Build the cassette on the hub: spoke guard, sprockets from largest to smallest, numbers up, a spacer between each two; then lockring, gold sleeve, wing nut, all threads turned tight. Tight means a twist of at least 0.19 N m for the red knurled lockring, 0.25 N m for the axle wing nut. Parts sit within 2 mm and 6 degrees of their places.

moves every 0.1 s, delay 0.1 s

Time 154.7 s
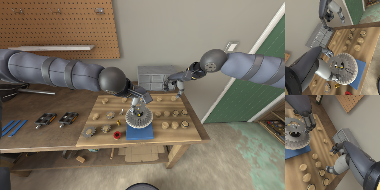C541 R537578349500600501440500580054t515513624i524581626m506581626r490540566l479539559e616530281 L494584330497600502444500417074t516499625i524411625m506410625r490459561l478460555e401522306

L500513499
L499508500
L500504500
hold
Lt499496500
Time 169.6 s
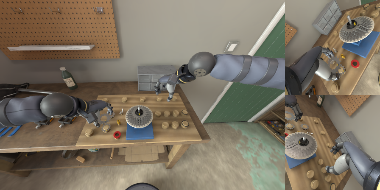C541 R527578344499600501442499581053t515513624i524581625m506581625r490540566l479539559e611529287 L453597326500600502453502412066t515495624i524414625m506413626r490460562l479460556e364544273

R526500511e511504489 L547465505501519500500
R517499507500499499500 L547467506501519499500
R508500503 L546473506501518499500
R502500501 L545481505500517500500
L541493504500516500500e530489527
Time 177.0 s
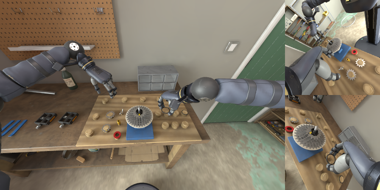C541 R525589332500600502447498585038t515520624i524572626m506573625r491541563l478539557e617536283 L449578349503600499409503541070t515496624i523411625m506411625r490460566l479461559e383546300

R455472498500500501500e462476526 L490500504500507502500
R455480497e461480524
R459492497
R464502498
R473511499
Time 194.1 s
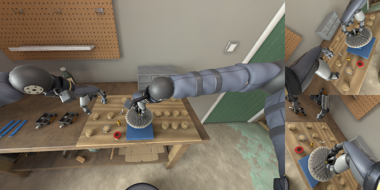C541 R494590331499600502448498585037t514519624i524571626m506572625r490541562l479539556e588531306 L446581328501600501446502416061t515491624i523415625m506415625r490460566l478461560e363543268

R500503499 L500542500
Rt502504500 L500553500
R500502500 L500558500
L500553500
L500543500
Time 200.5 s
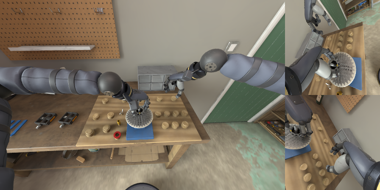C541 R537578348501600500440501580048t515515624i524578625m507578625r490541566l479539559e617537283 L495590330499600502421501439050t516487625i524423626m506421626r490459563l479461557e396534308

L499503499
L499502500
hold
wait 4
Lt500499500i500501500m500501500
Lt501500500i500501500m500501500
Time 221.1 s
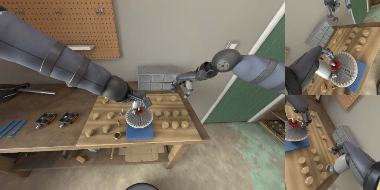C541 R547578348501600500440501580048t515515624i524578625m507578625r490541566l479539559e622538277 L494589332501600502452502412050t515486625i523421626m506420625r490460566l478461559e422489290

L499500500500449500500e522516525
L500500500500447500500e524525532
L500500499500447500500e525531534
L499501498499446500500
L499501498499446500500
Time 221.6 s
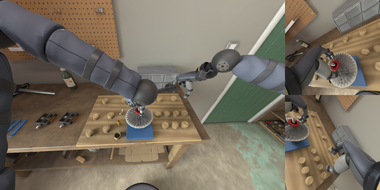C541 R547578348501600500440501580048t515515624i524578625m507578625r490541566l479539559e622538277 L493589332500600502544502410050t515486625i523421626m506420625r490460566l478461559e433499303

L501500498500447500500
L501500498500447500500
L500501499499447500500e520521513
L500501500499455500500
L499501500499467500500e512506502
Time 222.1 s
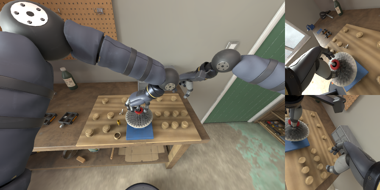C541 R547578348501600500440501580048t515515624i524578625m507578625r490541566l479539559e622538277 L493589331498600501599502488050t515486625i523421626m506420625r490460566l478461559e449507309

L499500499500480500500e513494494
Lt500498500i500502500m501502500
L501499499t500495500i500505500m501505500
Lt500495500
Lt500495500i500505500m500505500
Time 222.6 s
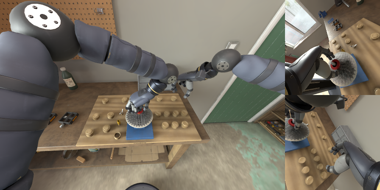C541 R547578348501600500440500580048t515515624i524578625m507578625r490541566l479539559e622538277 L493589331498600500599502512044t515483625i523424626m507424625r490460566l478461559e454507308

Lt500496500i500506500m500505500
Lt500501500i500506500m500505500
Li500506500m500505500
Li500501500m500505500
Lm500505500
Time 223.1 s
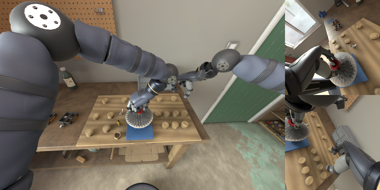C541 R547578348501600500440501580048t515515624i524578625m507578625r490541566l479539559e622538277 L493589331498600500599502512036t515483625i524431626m507431625r490460566l478461559e454507308

Lt500498500i500502500m500501500
Lt501493499i500505499m500502499l500500499
Lt501489498i500507498m499504498r500500497l501499498
Ll501499497
Lt500492499i499505499r500500497
Lm500504499r500500497l500500498
Lr500500497l500500498
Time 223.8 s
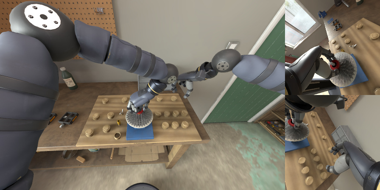C541 R547578348501600500440501580048t515515624i524578625m507578625r490541566l479539559e622538277 L493589331498600500599502512033t515481624i524433625m506433625r490460563l479460557e454507308

Ll500500498
Lr500500497l501499498
L500500500500508500500e496502502
L500500500500519500500r500499497l500499498e488507507
L500500500500533500500
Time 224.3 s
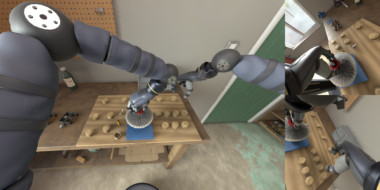C541 R547578348501600500440501580048t515515624i524578625m507578625r490541566l479539559e622538277 L493589331498600500600502507033t515481624i524432626m506432625r490460559l479460554e453508308

L500500501500545500500
L500500500500551500500e474496499
L500500500500553500500t499491499r499499499l500499499
L500500501500553500500t499490498i499506498
L500500501500553500500t498489498i499507498m500505498r500499499
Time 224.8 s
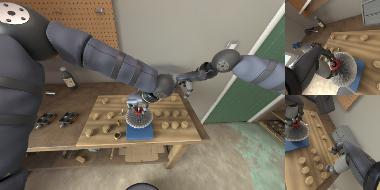C541 R547578348501600500440501580048t515515624i524578625m507578625r490541566l479539559e622539277 L493589331499600501573501432033t516481624i524432626m506433625r490459557l478459552e440507309

L500500500500553500500r500499499e452503494
L500500500500553500500
L500500500500553500500e445513490
L499500500500552500500
L499499500500548500500
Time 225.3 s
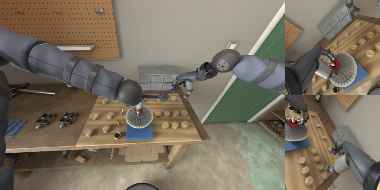C541 R547578348501600500440501580048t515515624i524578625m507578625r490541566l479539559e622539277 L494589331500600501482501402033t515481624i524433625m506433625r490458556l478458551e414510306

L499500500500542499500e466516490
L499500500500538499500
L499500501500536499500
L499500501499534499500e485523501
L500499501499533500500e487537508
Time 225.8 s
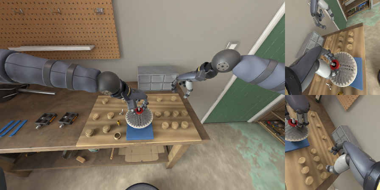C541 R547578348501600500440501580048t515515624i524578625m507578625r490541566l479539559e622539277 L494589331501600502417502445033t515480624i524433625m506432625r490458556l478458551e397519303

L500500501499535500500e491551514
L500500501499538500500e500558518
L499500501499541500500e509551518
L499500501498547500500
L500500501498551500500
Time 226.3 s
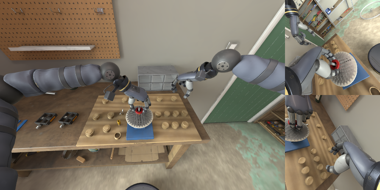C541 R547578348501600500440501580048t515515624i524578625m507578625r490541566l479539559e622538277 L495589331501600502401501511033t515480624i524432625m506432625r490458556l478458551e396543310

L500500500499553500500e540512522
L500500500499554501500
L500500500499554501500e548497518
L500500500499553501500
L500500500499553502500e548491511
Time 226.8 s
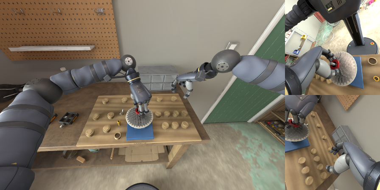C541 R547578348501600500440501580048t515515624i524578625m507578625r490541566l479539559e622539277 L494589331502600500454501589033t515480624i524432625m506432625r490458556l478458551e416550320

L500499500499551502500e544476506
L500499500499542501500e534469501
L500499500499529501500e524475499
L500499500500515501500
hold
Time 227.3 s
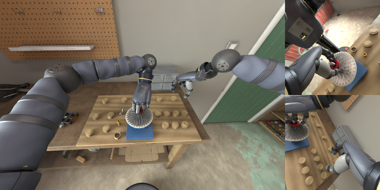C541 R547578348501600500440501580048t515515624i524578625m507578625r490541566l479539559e622538277 L494589331500600499533501594033t515480624i524432625m506432625r490458556l478458551e435539322

hold
hold
hold
Lt498490498
Lt499495499i500503499m500503499
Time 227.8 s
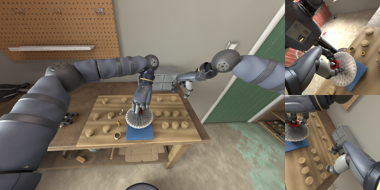C541 R547578348501600500440501580048t515515624i524578625m507578625r490541566l479539559e622539277 L494590331500600499537501593033t515480624i524432625m506432625r490457556l478458551e436539322

Lt500501500i500499500m500499500
Lt500502500i500498500m500498500
Lt500503500i500497500m500497500
Lt500503500i500496500m500496500
Lt500506500i500491500m500491500r500501502l500501502
Lt500503500r500501504
Lr500503505l501502505
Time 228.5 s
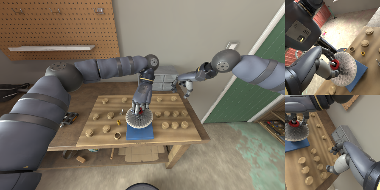C541 R547578348501600500440501580048t515515624i524578625m507578625r490541566l479539559e622539277 L494589331500600499537501593046t515486624i524424625m506424625r490458557l478459552e436539322

Lr500501506l500501504
Lt500499500l500500503
Lr500499503l500500502
Lr500500502
L500500500500493500500r500500502l500500501
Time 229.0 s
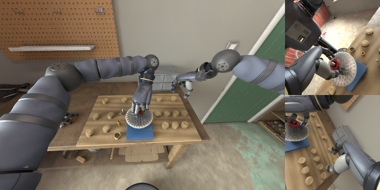C541 R547578348501600500440501580048t515515624i524578625m507578625r490541566l479539559e622539277 L494589331500600499537501593049t515486624i524421625m506421625r490459564l478460557e436539322

L500500500500483500500l500500501
L500500500500469500500r500500501e478499497
L500500500500456499500
L500499501500449499500e458497491
L500500500500446499500l501501501
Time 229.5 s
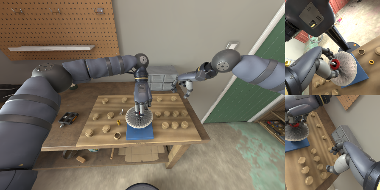C541 R547578348501600500440501580048t515515624i524578625m507578625r490541566l479539559e622538277 L494589331500600499485501599049t515486624i524421625m506421625r490460566l478460558e427539321

L500499500500446499500e452492483
L500499501500446499500
L500499501500446499500e460483477
L500500500500447499500
L500499500501450499500e476469475
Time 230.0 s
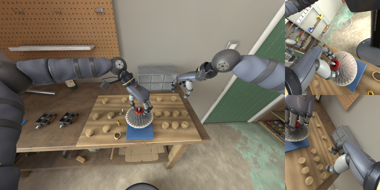C541 R547578348501600500440501580048t515515624i524578625m507578625r490541566l479539559e622538277 L495589331500600500408501539049t515486624i524421625m506421625r490460566l479461559e404533312

L500499500501456499500e489460476
L500499500500461499500
L500499500500469499500
L500499500501477499500e517459483
L500500500501482500500
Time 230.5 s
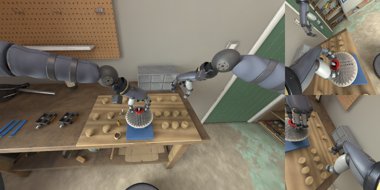C541 R547578348501600500440501580048t515515624i524578625m507578625r490541566l479539559e622538277 L494589332502600501405502469049t515486624i524421625m506421625r490460566l479461559e400513301

L500500500500483500500e534456482
L500500500500483500500
L500499500500483500500e549457475
L500499500500483500500e539472480
L499500499499484500500
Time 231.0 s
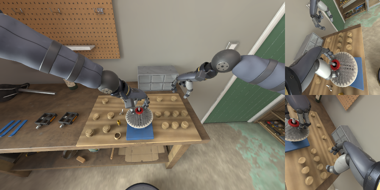C541 R547578348501600500440501580048t515515624i524578625m507578625r490541566l479539559e622538277 L494589332501600502420502441049t515486624i524421625m506421625r490460566l479461559e419490290

L499500500499484500500
L499500501500484500500
L499500501501484500500
L500499500501484500500
L501499500500484500500
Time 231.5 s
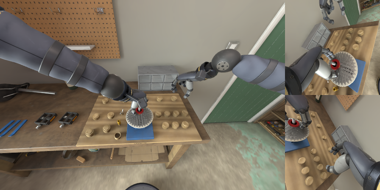C541 R547578348501600500440501580048t515515624i524578625m507578625r490541566l479539559e622538277 L494589331501600502441502419049t515486624i524421625m506421625r490460566l479461559e422489289

L501500500500472500500e511503509
L499501500500457500500e517510518
L499501500500449499500e521517526
L500501500500447500500e523526533
L500500499499447500500e526531533
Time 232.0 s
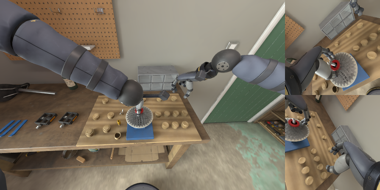C541 R547578348501600500440501580048t515515624i524578625m507578625r490541566l479539559e622539277 L494589332501600502507502400049t515486624i524421625m506421625r490460566l479461559e428493296

L499501498499447500500
L499501498499446501500
L500500498500446501500
L501500498500447500500
L501500499499448499500e518521513
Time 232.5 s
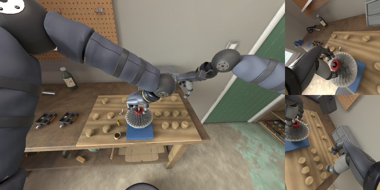C541 R547578348501600500440501580048t515515624i524578625m507578625r490541566l479539559e622538277 L493589331498600502588502453049t515486624i524421625m506421625r490460566l479461559e446503306

L500501500499456500500
L499501500499467500500e513504501
L500500499500482500500e512493494
L501499499501494500500t500497500i500503500m500502500
L500499499500499500500t500495500i500505500m500505500
